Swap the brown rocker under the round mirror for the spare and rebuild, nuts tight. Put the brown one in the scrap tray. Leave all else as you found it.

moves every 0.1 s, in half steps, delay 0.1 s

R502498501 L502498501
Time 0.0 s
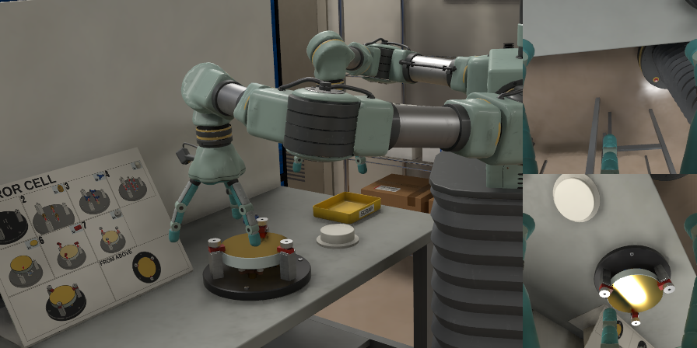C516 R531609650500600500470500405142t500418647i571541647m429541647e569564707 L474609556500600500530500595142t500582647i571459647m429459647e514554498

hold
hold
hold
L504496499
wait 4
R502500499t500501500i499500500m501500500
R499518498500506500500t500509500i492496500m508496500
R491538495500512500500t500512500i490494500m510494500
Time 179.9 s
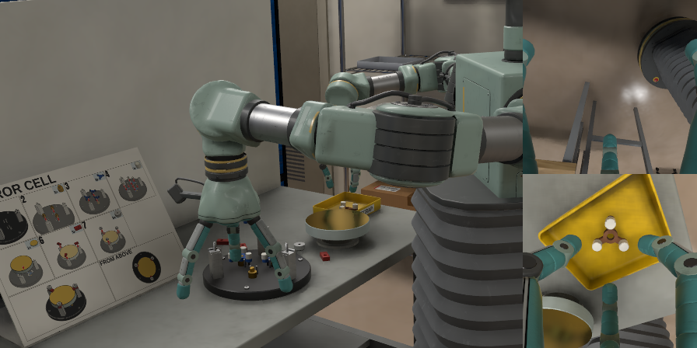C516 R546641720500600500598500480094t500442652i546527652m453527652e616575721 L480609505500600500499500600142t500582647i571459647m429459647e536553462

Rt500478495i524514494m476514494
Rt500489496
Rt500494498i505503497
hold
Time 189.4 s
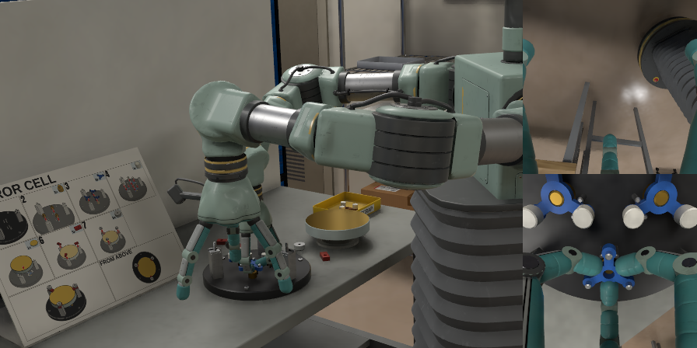C516 R484653613500600500574500433015t500484632i513507632m485508632e520570669 L480609504500600500499500600142t500582647i571459647m429459647e537554462

R504504501
R502506501i498499498m503498498
Rt500501500i499500500m501499500
R504502499t500499500i501500500m499500500
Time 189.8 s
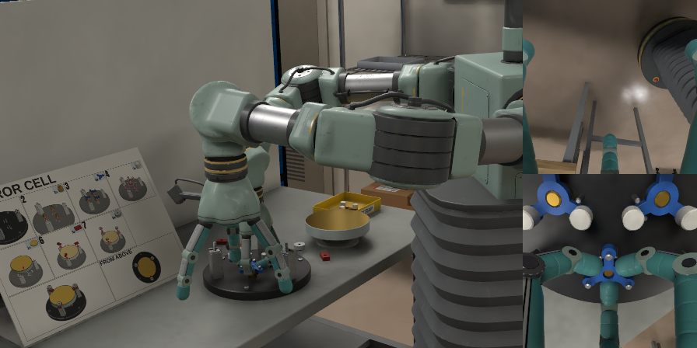C516 R484654613500600500574500433016t500484632i513507632m485508633e520571669 L480609504500600500499500600142t500582647i571459647m429459647e537554462

Rt500498500i502501500m498501500
Rt500496500i503501500m497502500
Rt500495500i504502500m496502500
Rt500494500i505503500m496502500
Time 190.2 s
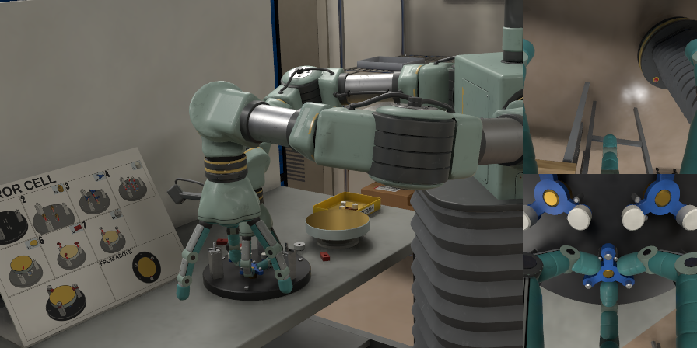C516 R484654613500600500574500433021t500480632i515508632m483509633e520571669 L480609504500600500499500600142t500582647i571459647m429459647e537554462

Rt500497500m498502500
hold
hold
hold
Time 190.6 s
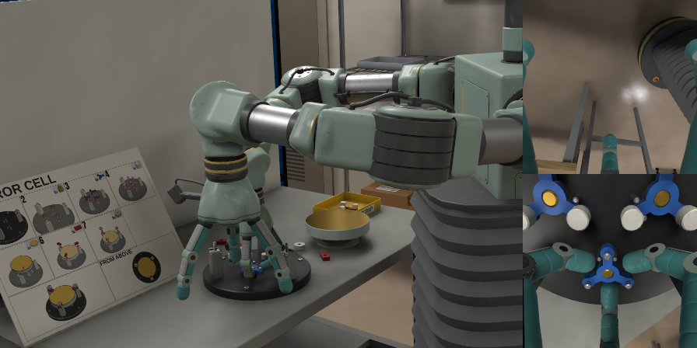C516 R484655613500600500574500433030t500476633i520511632m480511633e520571669 L480609504500600500499500600142t500582647i571459647m429459647e537554462

hold
R501474502
R503448505
R503412505
R503394503
R502390501
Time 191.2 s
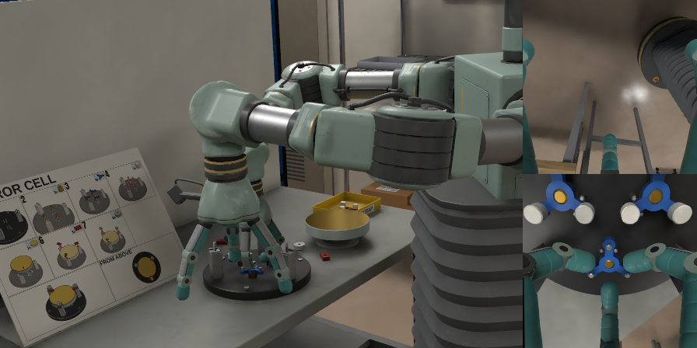C516 R484646613500600500574500433030t500476633i520511632m480511633e521564671 L480609504500600500499500600142t500582647i571459647m429459647e537554462

R501402498
R502434499
hold
R502488501
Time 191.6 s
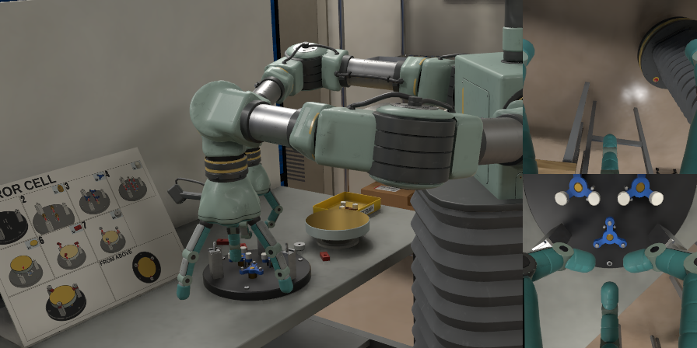C516 R484632613499600500574500433030t500476633i520511632m480511633e522557671 L480609504500600500499500600142t500582647i571459647m429459647e537554462

hold
hold
hold
Rt500497502i503502503m497502502
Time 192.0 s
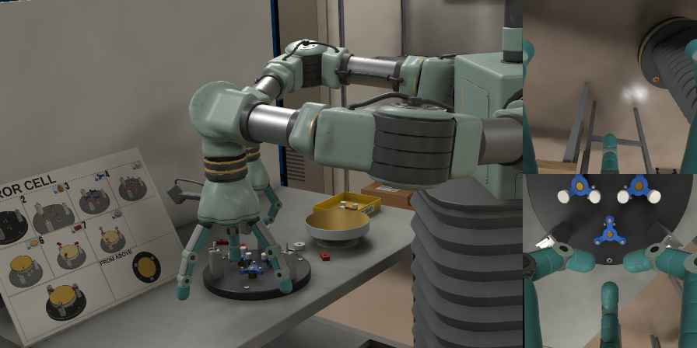C516 R484631613500600500574500433030t500476633i520511632m480511633e522556671 L480609504500600500499500600142t500582647i571459647m429459647e537554462

Rt500477510i520512512m479512511
Rt500445509i549529511m451528510
Rt500429497i562536499m438536499
Rt500439485i553531487m447531487
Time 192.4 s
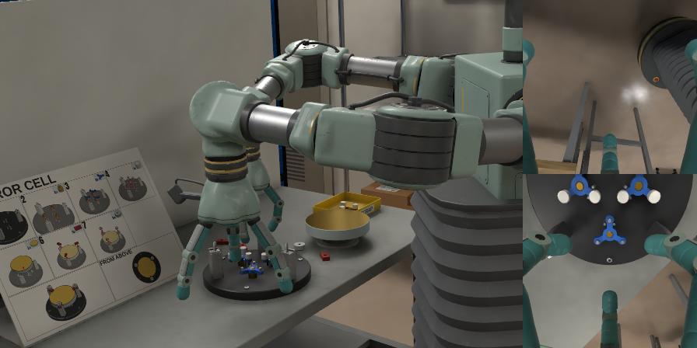C516 R484631613500600500574500433128t500426643i562536646m438536646e522556671 L480609504500600500499500600142t500582647i571459647m429459647e537554462

Ri534520483m466520483
Rt500486490
hold
hold
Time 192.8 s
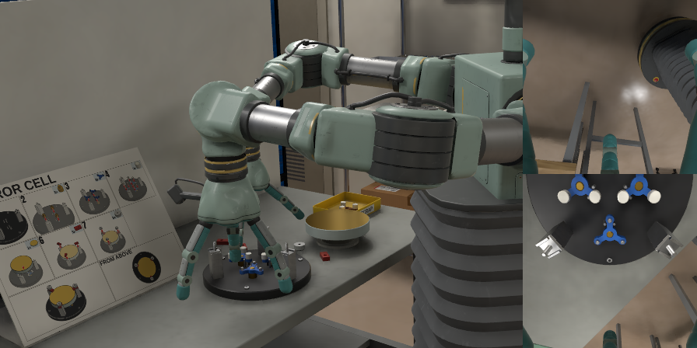C516 R484631613500600500574500433142t500392628i596556629m404555629e522556671 L480609504500600500499500600142t500582647i571459647m429459647e537554462

R503478505500502500500t500508507i491495505m508495505
R507464512500506500500t500513511i488493508m512493508
R524466545500508500500
R549482581500510500500t500512509i492495506m509495507
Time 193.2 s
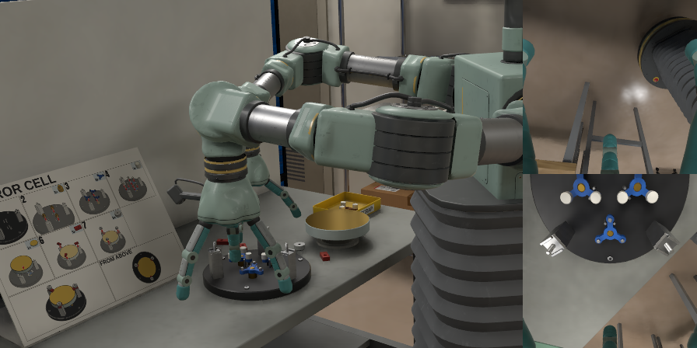C516 R485628615500600500573500432142t500403637i585549636m414549636e523554673 L480609504500600500499500600142t500582647i571459647m429459647e537554462

R567496618500512500500t500511507i489494508m511494508
R578502638498514499500t500511507i489494508m510494508
R582506645498516499500t500509505i489494507m511494507
R584508648501518498500t500508503i490494504m510494504
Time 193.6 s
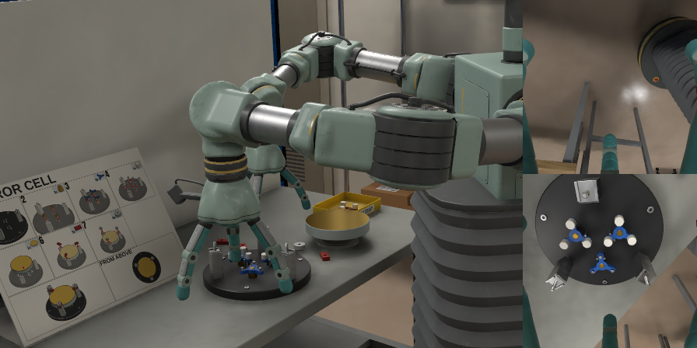C516 R496628635499600499568500426142t500416645i574543644m425543644e537555692 L480609505500600500499500600142t500582647i571459647m429459647e537554462

R583506650501518498500t500507501i491494502m510494502e619512606
R585504650501518498500t500505500i490494501m509494501e631510599
R586506648500518500500t500504500i489494500m511494500
R589514645500520500500t500505500i490494500m511494500
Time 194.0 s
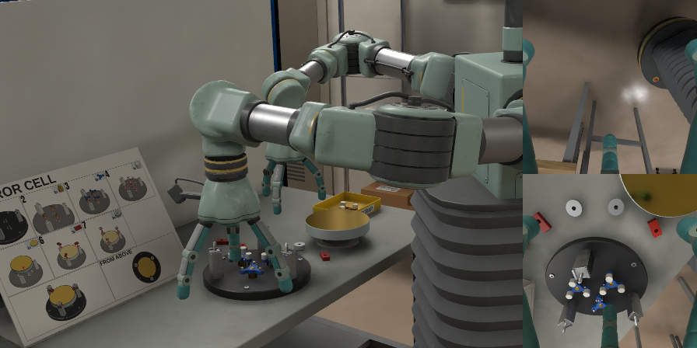C516 R509629659500600499560500420130t500423647i561535647m438536647e558557710 L480609505500600500499500600142t500582647i571459647m429459647e536554462

R589522645500520500500t500510500i490494500m510494500
R589528645502520499500t500510500i490494500m511494500
R580530645502518499500t500509500i490494500m511494500
R575530643502518499500t500508500i490494500m511494500
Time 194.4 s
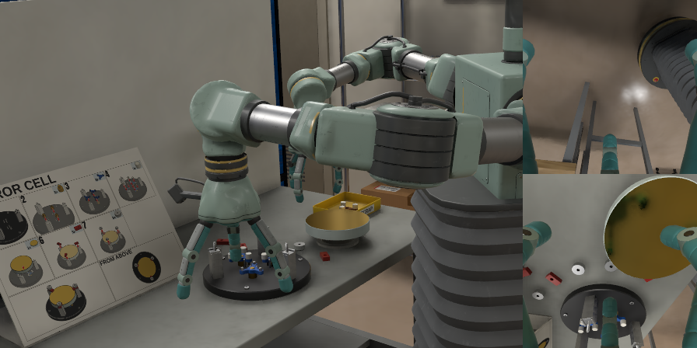C516 R523633683499600499551500414102t500435647i549528647m451528647e584565720 L480609505500600500499500600142t500582647i571459647m429459647e536554462

R572530646501518498500t500508500i490494500m510494500
R572528651500518500500t500509500i490494500m510494500
R572528646502518501500t500509500i490494500m510494500
R570528637502518501500t500510500i490494500m510494500e587534496
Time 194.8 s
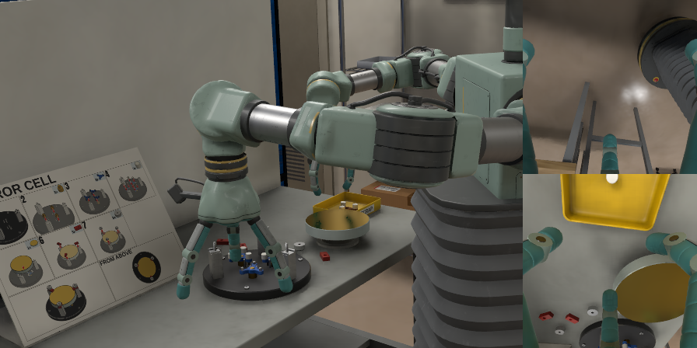C516 R535638707500600499542499409077t500445647i538521647m463521647e604573722 L480609505500600500499500600142t500582647i571459647m429459647e536554462

R560532614502516499500t500510500i489494500m510494500e562526495
R553540591502514499500t500511500i489494500m510494500e545522495
R535544558502510499500t500512500i489494500m510494500e524514497
R523544534502508501500t500512500i490495500m509495500
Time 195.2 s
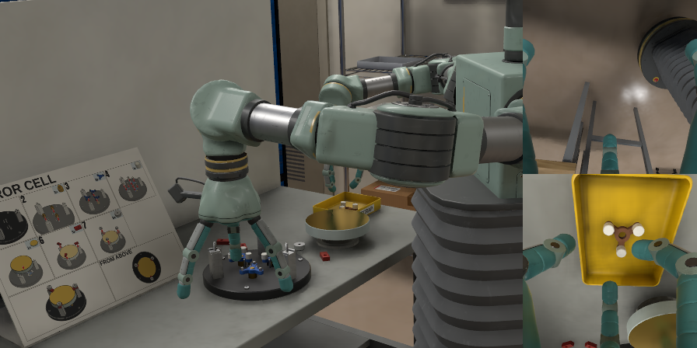C516 R544645724500600499534499406050t500459647i525514647m475515647e614577721 L480609505500600500499500600142t500582647i571459647m429459647e536554462

R511530514t500512500i495497500m505497500
R505516506t500513500i496498500m504498500
Ri499499500m501500500
R502498499t500509496i487492494m513492494
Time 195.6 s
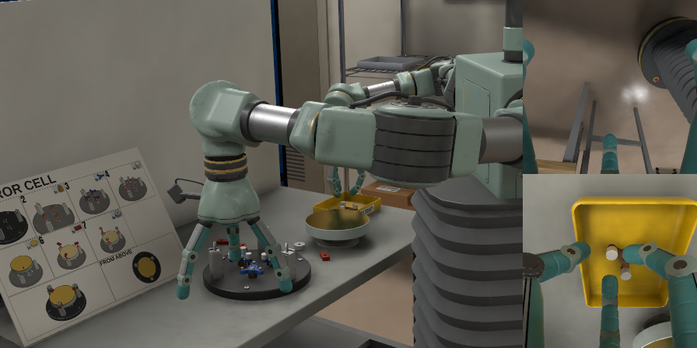C516 R545649726500600500532500405031t500474647i519511647m481511647e614578721 L480609505500600500499500600142t500582647i571459647m429459647e536554462

Rt500503500i499500500m501499500
Rt500507498i492495497m508495497
Rt500514495i486492492m514492492
Rt500501500i501501500m499501500
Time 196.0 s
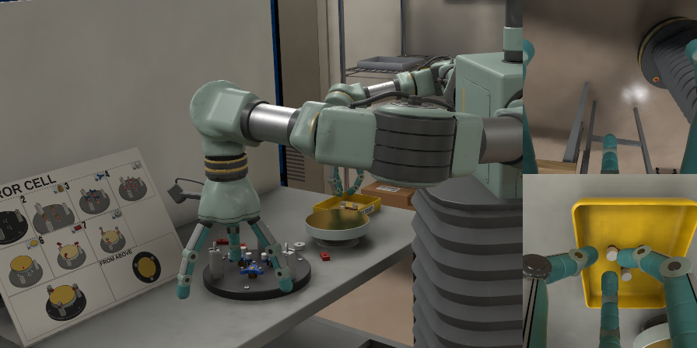C516 R545649726500600500532500405010t500483644i510506643m490506643e614578721 L480609505500600500499500600142t500582647i571459647m429459647e536554462

R502496494t500495503i509505504m491505504
hold
Ri507504503
hold
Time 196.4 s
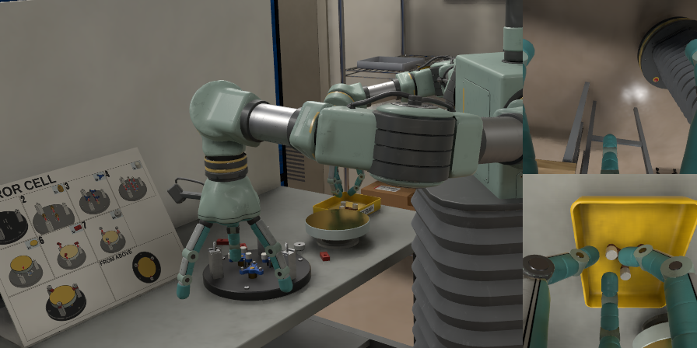C516 R545649726500600500532500405025t500479647i518510647m482510646e614578721 L480609505500600500499500600142t500582647i571459647m429459647e536554462

hold
R500510494
R499524489
R500534487
R499534489e482488503
